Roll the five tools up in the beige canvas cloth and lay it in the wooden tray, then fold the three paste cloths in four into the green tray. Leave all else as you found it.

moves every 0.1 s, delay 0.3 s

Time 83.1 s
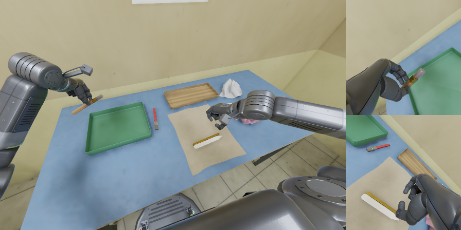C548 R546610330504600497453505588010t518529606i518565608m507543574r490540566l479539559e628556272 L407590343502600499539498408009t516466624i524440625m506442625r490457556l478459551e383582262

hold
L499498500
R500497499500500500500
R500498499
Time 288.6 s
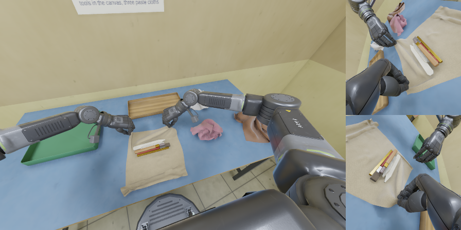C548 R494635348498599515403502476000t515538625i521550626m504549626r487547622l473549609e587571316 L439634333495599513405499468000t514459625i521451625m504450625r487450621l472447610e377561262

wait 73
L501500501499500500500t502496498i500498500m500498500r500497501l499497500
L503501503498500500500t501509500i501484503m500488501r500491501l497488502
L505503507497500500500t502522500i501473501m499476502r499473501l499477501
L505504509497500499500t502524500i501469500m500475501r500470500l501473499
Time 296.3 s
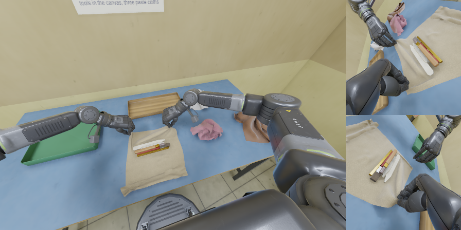C548 R494635348498599515403502476000t515538625i521550626m504549626r487547622l473549609e587571316 L439634333495599512405499468000t514459625i521451625m504450625r487450621l472447610e377561262

L506505509496500499500t500522499i500479497m501484499r501478499
L506505508496500499500t500512499m501489498l502490498
L506506508496500499500i499496499
L504507507497500499500m500495500
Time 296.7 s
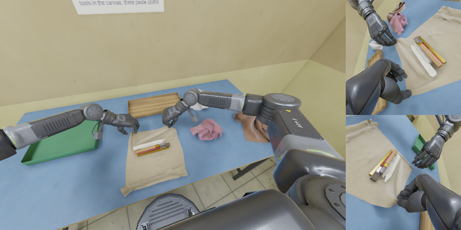C548 R494635348498599515403502476000t515538625i521550626m504549626r487547622l473549609e587571315 L441636336496600508405499468044t515482625i522422626m504425626r487420622l472419610e381564266

L503508506497500499500l500499500
L503508505498500499500
L503509504498500499500
L503510503
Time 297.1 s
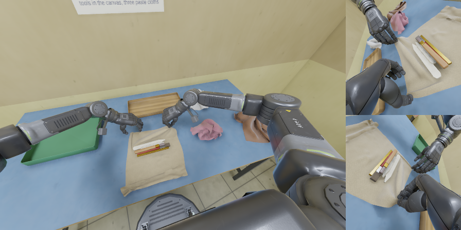C548 R494635348498599515403502476000t515538625i521550626m504549626r487547622l473549609e587571315 L443639339498600502405498468055t515488624i521418625m504418625r488418622l472416609e385566270

L502512502499500500500
L500513501499500500500e507506505
L500510500
L499508499
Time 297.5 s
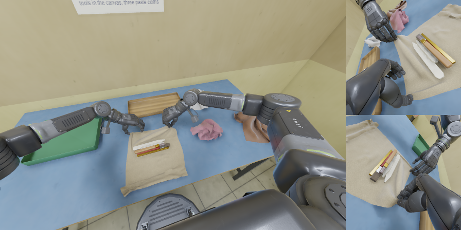C548 R494635348498599515403502476000t515538625i521550626m504549626r487547622l473549609e587571315 L444644341498600500405498468055t515488624i521418625m504418625r488418622l472415609e388570272

L500506499
hold
L500502499
hold
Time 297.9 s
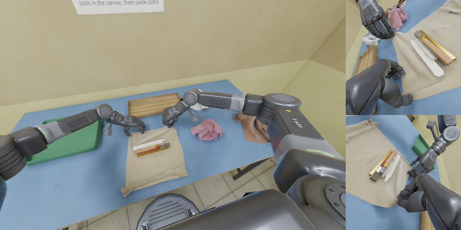C548 R494635348498599515403502476000t515538625i521550626m504549626r487547622l473549609e587571315 L444648341499600499405499468055t515488624i521418625m504418625r488418622l472415609e390572273

hold
L500502499t499496500i500503500m499502500r500503500l500504500
R500499499 L501502499t500494500i500505500m500504500r500505500l500506500
L503502500
L505502500i500505500m500504500r500505500l500506500
L505502500t500496500i500505500m500504500r500505500l500506500
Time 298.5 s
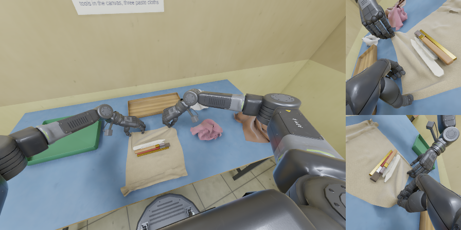C548 R494635348498599515403502476000t515538625i521550626m504549626r487547622l473549609e587571316 L445648342499600499405499468055t515489624i521419625m504419625r488418622l472416609e390572273

L505503500t500496500i500504500m500504500r500505500l500506500
L505503500t500495500i500504500m500504500r500505500l500506500
L505502500i500504500m500504500r500505500l500505500
L504502500t500495500m500504501r500505500l500505500
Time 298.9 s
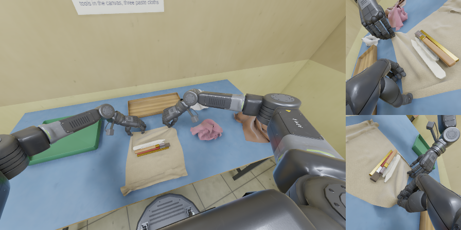C548 R494635348498599515403502476000t515538625i521550626m504549626r487547622l473549609e587571316 L446648342498600499405498468044t515485624i521426625m504425625r488425622l472425609e391572274

L504502500t500495500i500503501m500504501r500505500l500505500
L504502500t500495500i500503501m500504501r500505500l500505500
L504502500t500494500i500503500m500504500r500505500l500505500
L503502499t500495500i500505500m500505500r500505500l501505500
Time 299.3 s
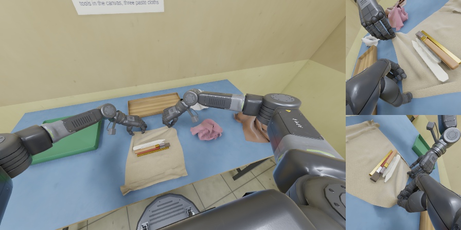C548 R494635348498599515403502476000t515538625i521550626m504549626r487547622l473549609e587571316 L448648343498600499405498468037t515483624i521431625m504430625r488431622l472432609e392572275

Lt500494500i500504500m500505500r500505500l501505500
L502502498t500494500i500504500m500504500r500505500l500505500
Lt500494500i500505500m500505500r500505500l500505500
Lt500493500i500505500m500505500r500505500l500505500
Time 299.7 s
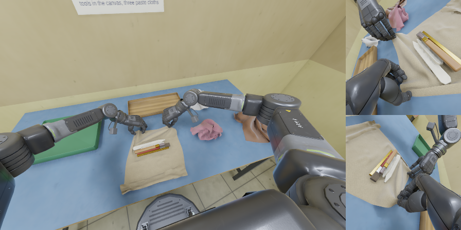C548 R494635348498599515403502476000t515538625i521550626m504549626r487547622l473549609e587571316 L449648343498600499405498468028t515479624i521436625m504436625r488437622l472438609e393572276

Lt500493500r500505500l500505500
Lt500493500i500505500m500505500r500505500l500505500
Lt500493500i500505500m500505500r500505500l500505500
Lt500492500i500505500m500505500r500505500l500505500
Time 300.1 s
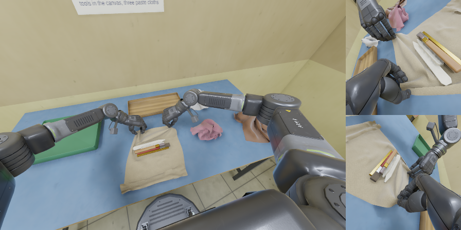C548 R494635348498599515403502476000t515538625i521550626m504549626r487547622l473549609e587571316 L449647343498600499405498468016t515473625i521442625m504442625r488444622l472444609e393572276

Lt500492500i500506500m500505500r500505500
L499503498t501492499i500506499m500505500r500504500
Lt501491499i500506499m500505500
Lt501493499m500503499
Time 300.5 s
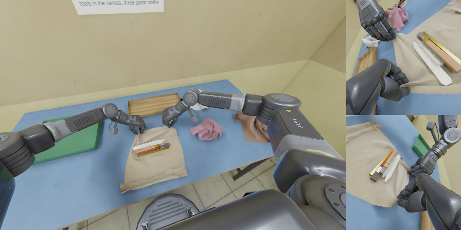C548 R494635348498599515403502476000t515538625i521550626m504549626r487547622l473549609e587571316 L449647343498600499405498468007t514468625i521445626m504447625r488449622l472449609e393572276

Lt501490498i500504499
Lt501485496i500507498m500504498
Lt502484495m500505498
Li499507497
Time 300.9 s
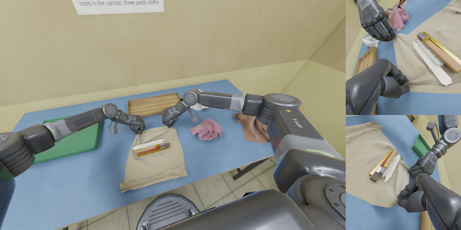C548 R494635348498599515403502476000t515538625i521550626m504549626r487547622l473549609e587571316 L449647343498600500405498468000t515464626i521450626m504449626r488453622l472451609e393572276

Lt502484495i499507497m500505498
hold
hold
hold
hold
hold
Lm501504498
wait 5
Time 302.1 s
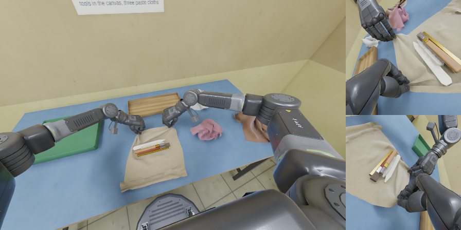C548 R494635348498599515403502476000t515539625i521550626m504550626r487547622l473549609e587571316 L449647343499600500405498468000t514464626i522451625m504451626r488453622l472451609e393572276

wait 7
R499499498 L498501497
R497499497501500500500 L497497496501500500500
R495499495 L496493494502500501500
R494498493502500501500 L495489493503500501500
R494498492 L496487491504500501500
R495498493502500501500 L496487491504500501500e488487492
R494497493e498496502 L497487490504500501500
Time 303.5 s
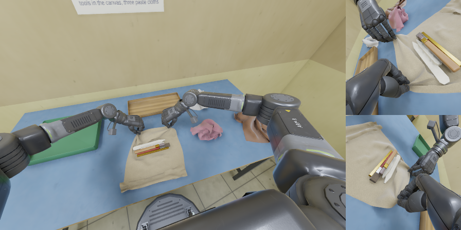C548 R492635346498599516403502476000t515539625i521550626m504549626r487547622l473549609e587571315 L448645341498600502405498468000t514464626i522452625m504451626r488453622l472451609e390570273

R495497493502500500500 L496488490504500501500
R496497493502500500500 L496489489504500501500
R497498491502500501500 L496489488503500501500
R498497492502500501500 L498490487504500501500
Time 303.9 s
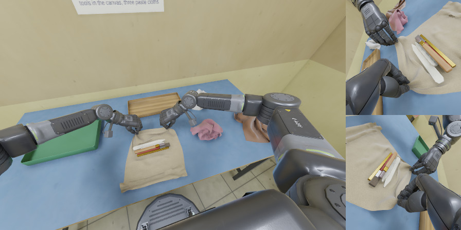C548 R490634344497598519403501476000t515539625i521550626m504549626r487547622l473549609e586570316 L447641338496600507405499468000t514464626i522452625m504451626r488453622l472451609e385565270

R499497491502500501500 L499491486504500501500
R500497491502500501500 L500492486504500501500
R500497491502500501500 L499492486504500501500
R501498491502500500500 L500493485504500501500
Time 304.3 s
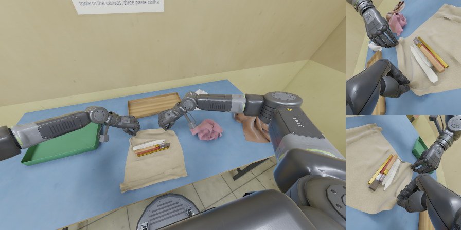C548 R489634342496598521403501476000t515539625i521550626m504549626r487547622l473549609e587569316 L446638335495599512405499468000t514464626i522452625m504451626r488453622l472451609e382563267

R501498491503500500500 L501492485505500501500
R502497492503500501500 L501493485504500502500e494489493
R501497492503500501500 L502494485504500502500e494488493
R501497492 L502495486504500501500
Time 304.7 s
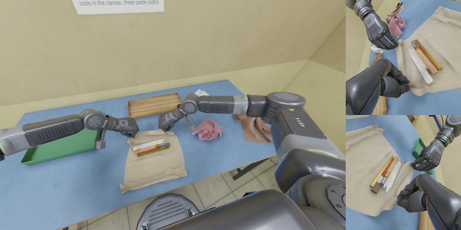C548 R489633338495597524403501476000t515539625i521550626m504549626r487547622l473549609e589569315 L445635329493598519405500468000t514464626i522452625m504451626r488453622l472451609e377559262

R501497493502500500500 L502495488504500500500
R501498495 L501496491503500501500
R501499496 L501498493
L501499496
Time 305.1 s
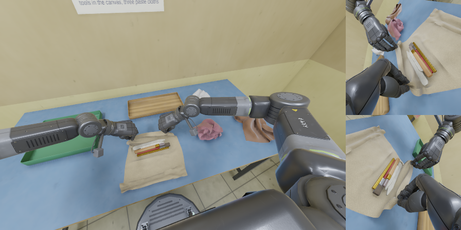C548 R489632336494596527403501476000t515539625i521550626m504549626r487547622l473549609e590568314 L446632325492597524405500468000t514464626i522452625m504451626r488453622l472451609e375555260

hold
hold
hold
hold
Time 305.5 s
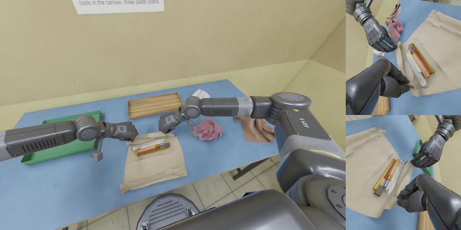C548 R490632335494596528403501476000t515539625i521550626m504549626r487547622l473549609e591568314 L446632323491596525405499468000t514463626i522452625m504451626r488453622l472451609e374554258

R501499496502500501500 L501499495502500500500
R502499493503500501500 L501500492503500501500
R505501489504500501500 L502501487504500501500
R506501486505500501500 L502501485505500501500
R507503485506500502500 L502501483505500501500t502484495e494504489
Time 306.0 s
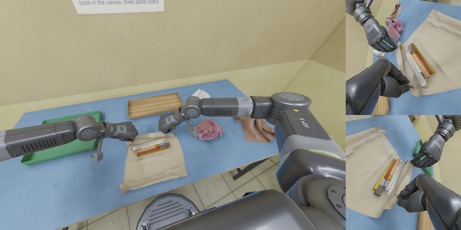C548 R490632334494595529403501476000t515539625i521550626m504549626r487547622l473549609e592569313 L447632322491596527405500468000t514463626i522452625m504451626r488453622l472451609e374555257

R506502486506500502500 L502502483505500502500
R506503487505500501500 L502503484505500502500
R505503487505500501500e508504493 L502504485505500502500
R505505487505500501500e508505493 L502505485505500501500
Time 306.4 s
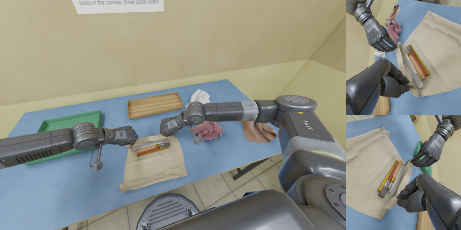C548 R492633330492593536403501476000t515539625i521551626m504550626r487547622l473549609e596570310 L447633317489594533405500468000t514463626i522452625m504451626r488453622l472451609e371557253

R505506487505500502500e508506492 L503505486505500501500
R505507488505500502500 L503507485505500502500
R505507489505500501500 L503506486506500502500
R505507490505500501500 L502507487505500502500
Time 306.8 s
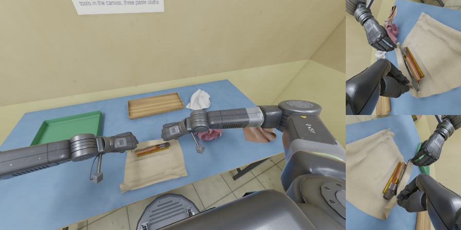C548 R493634326490591541403501476000t515539625i521551626m504550626r487547622l473549609e598572308 L448634312487592538405500468000t514463626i522452625m504451626r488453622l472451609e370561249

R504506490504500501500 L501506489504500501500
R503504493503500501500 L500504493503500501500
R503502496 L500503495
R502500498501500500500 L499502497
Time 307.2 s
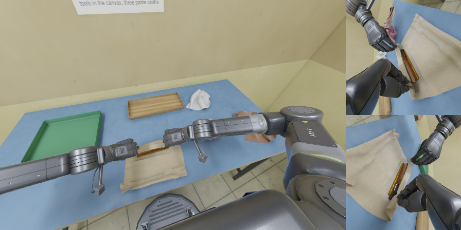C548 R495637322489588547403500476000t515539625i521551626m504550626r487547622l473549609e601576305 L449637307486588545405501468000t514463626i522452625m504451626r488453622l472451609e369568245

hold
hold
hold
R501500501
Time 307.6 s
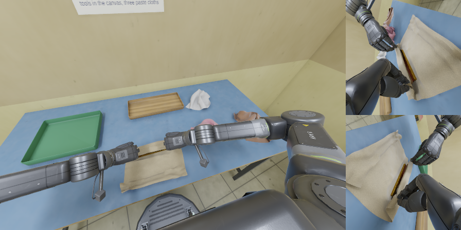C548 R496638319487586549403500476000t515539625i521551626m504550626r487547622l473549609e602578303 L450638305485587547405501468000t514463626i522451625m504451626r488453622l472451609e368570243

hold
hold
hold
hold
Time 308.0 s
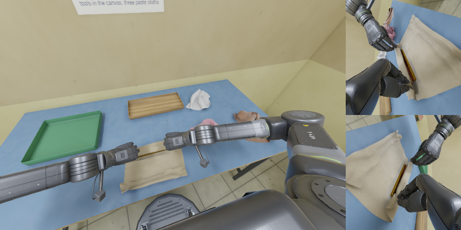C548 R496638319487586549403500476000t515539625i521551626m504550626r487547622l473549609e602578303 L450638305485587547405501468000t514463626i522451625m504451626r488453622l472451609e368570243

hold
hold
hold
hold
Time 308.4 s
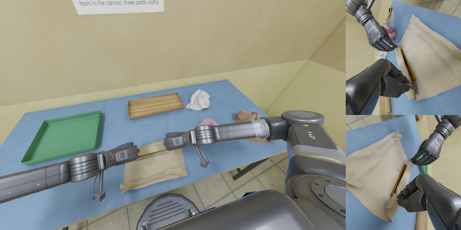C548 R496638319487586549403500476000t515539625i521551626m504550626r487547622l473549609e602578303 L450638305485587547405501468000t514463626i522451625m504451626r488453622l472451609e368570243

hold
R502500499 L499501498
R503501497 L499501496
R504502494 L500503494
R504503493 L500503493
R504503493 L500504492
R504504494 L500505492
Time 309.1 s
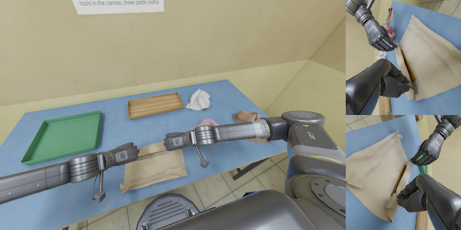C548 R496638319487586549403500476000t515539625i521551626m504550626r487547622l473549609e603578303 L450639305485587547405501468000t514463626i522451625m504451626r488453622l472451609e368571242

R504505495 L500506493
R504506496 L500507494
R503506497 L500507495
R503506498 L500507496
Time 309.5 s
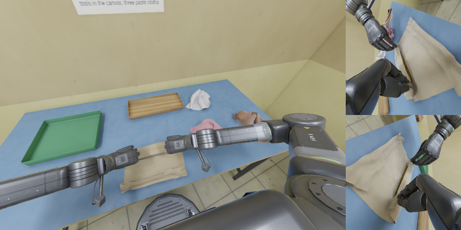C548 R497640316487586549403500476000t515540625i521552626m504550626r487547622l473549609e604579301 L450641302486587547405501468000t514463625i522451625m504450626r488453622l472451609e368573240

R502504499 L499505497
R501503500 L498504498
hold
hold
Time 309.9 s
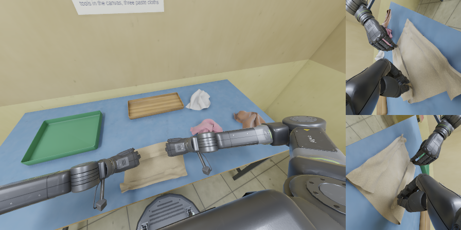C548 R498642314487586549403500476000t515540625i522552626m504550626r487547622l473549609e604581300 L451643300486587548405502468000t514463625i522451625m504450626r488453622l472451609e368575240

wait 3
R503500501t501510497i499493498m500497498r500502500l499502500 L497501499t502487496i498505498m500503498r499498500l500498500
R504499502t501499499i500504500m499507499r500511501l498509501 L495500498t502499498i499494501m500493500r499492500l498490501
R506499502t500486500i500515501m500514500r500520500l498521501 L493500498t501511499i500483501m500486500r500482500l499478501
R506499502t500482500i499519500m500518500r500521500l500522500 L491500498t501516499i500480501m501482500r500481500l501477500
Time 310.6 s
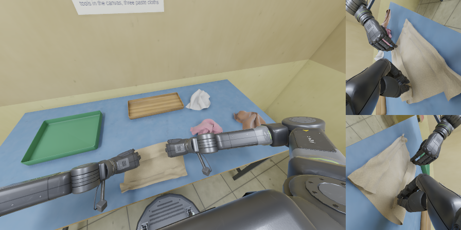C548 R498643314487586549403500476000t515540625i522552626m504550626r487547622l473549609e604581300 L451644300486587548405502468000t514463625i522451625m504450626r488453622l472451609e368575239

R506499501t500483500i499518498m500512499 L493499499t500516500i500481499m501487499r501487500
R505499502t500491499i500510498m500510499r500508499l501507499 L495499499t500509500i500489498m500490499r500490500
Ri500503499l501503500 L496499499i500496499
R502500501 L497499499t500501500
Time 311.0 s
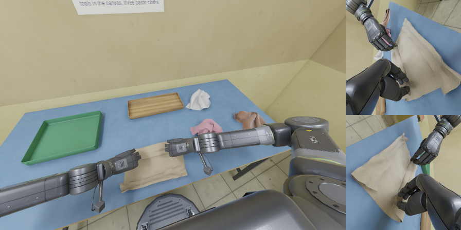C548 R500643314488586550403500476017t515530625i521563627m504562626r487564622l471567610e606580299 L449644299485587547405501468016t515470624i521438627m504438626r487438622l471432610e368574238

hold
hold
hold
hold
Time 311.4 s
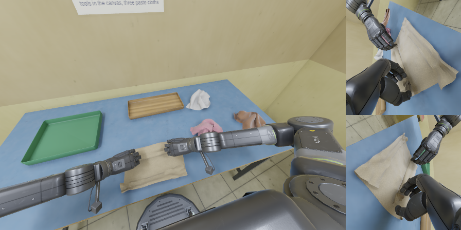C548 R501643315488586550403500476036t515521624i521572625m504572625r487572621l472575610e607579298 L447643299485587547405501468036t515479624i521428625m504428625r487428622l473426609e367573236

hold
R500499501 L499500500
hold
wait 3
L500499501
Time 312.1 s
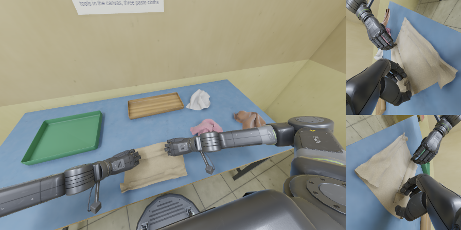C548 R501643315488586549403500476036t515521624i521572625m504572625r487572621l472575610e607579298 L447644299485587547405501468036t515479624i521428625m504428625r487428622l473426609e367573236

R500494500e501499496 L500494501e501500496
R500485500e502495491 L501486501e502498490
R500476500e502489489 L500477500e503493486
R500473499e502486490 L500473499e503489487
R500472499e502485491 L500472499e502488488
R500475500e501486491 L500475500e503490489
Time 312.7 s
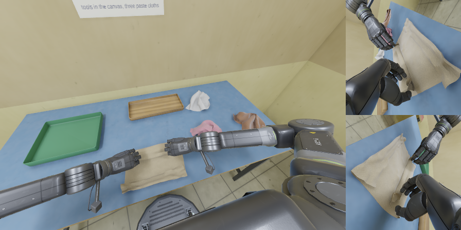C547 R501643316488586550403500476036t515521624i521572625m504572625r487572621l472575610e607582298 L447644300485587547405501468036t515479624i521428625m504428625r487428622l473426609e367576235

R500482500e500488491 L500483500e504492489
Re500497492 L500492500e504500491
hold
hold
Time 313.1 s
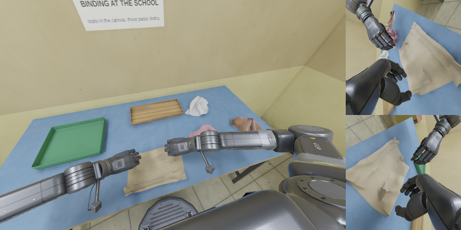C546 R501643318488586550403500476036t515521624i521572625m504572625r487572621l472575610e607586295 L446644302485587547405501468036t515479624i521428625m504428625r487428622l473426609e368582231

hold
hold
hold
R500499499499503501500 L499500499499497499500
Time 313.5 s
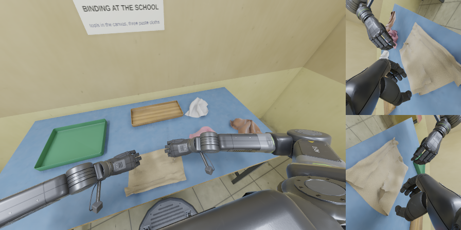C546 R500644318488586549403500476036t515521624i521572625m504572625r487572621l472575610e607587294 L446645302485587547405501468036t515479624i521428625m504428625r487428622l473426609e368584230

R500500497497506501500 L499500497499494497500
R501500495495509502500 L499501494497491496500
R501501493494511503500 L499501493496489494500
R502501493494512503500 L498501493496488494500
R501501493493513503500 L498501492496488494500
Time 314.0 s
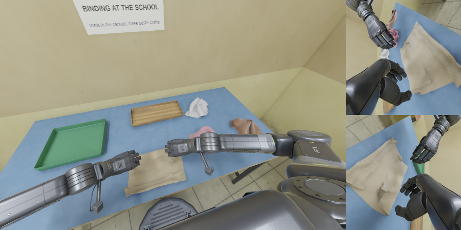C546 R501644317489587548402499481036t515521624i521572625m504572625r487572621l472575610e607589293 L446645301485588545407503463036t515479624i521428625m504428625r487428622l473426609e369585228

R501501494493513503500 L498501492496488494500
R501501494493513504500 L498501493496487494500
R502502494494512503500 L498501493496487494500
R502502493494512503500 L498501493496487494500
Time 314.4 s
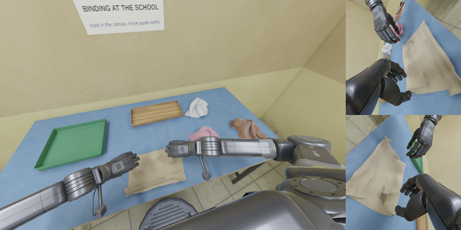C546 R501645315493591541400493498036t515521624i521572625m504572625r487572621l472575610e608593289 L445646298485592538414507449036t515479624i521428625m504428625r487428622l473426609e369588224

R502502494493512503500 L498501493496488494500
R501501494493512503500 L498502493496488494500
R501501494493513503500 L498501494497488494500
R501501494494513503500 L498502493496487494500
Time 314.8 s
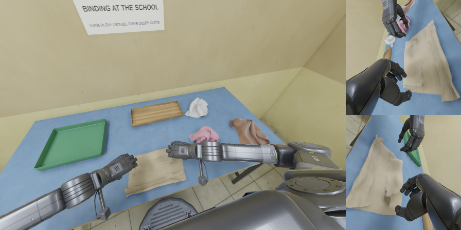C546 R502646313495594535401490514036t515521624i521572625m504572625r487572621l472575610e608595286 L445646295487594531424511436036t515479624i521428625m504428625r487428622l473426609e369589221

R502503494494513502500 L498502493496487495500
R501503494495513502500 L500503493496487495500
R501504494495513501500 L501504493497487496500
R501504494495513501500 L502504493496486497500
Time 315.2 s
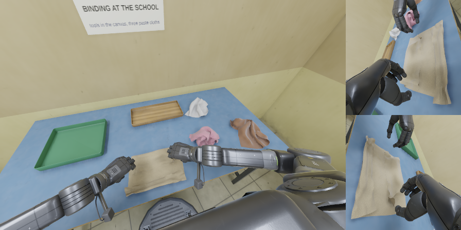C546 R503647310496597526407488534036t515521624i521572625m504572625r487572621l472575610e608600282 L444648291491597523439513422036t515479624i521428625m504428625r487428622l473426609e370592216

R501505494495514500500 L502505493496486498500
R501505494495514500500 L502505494496486498500
R500505494495514500500 L501506494496486497500
R500505494496513500500 L501505493496487497500
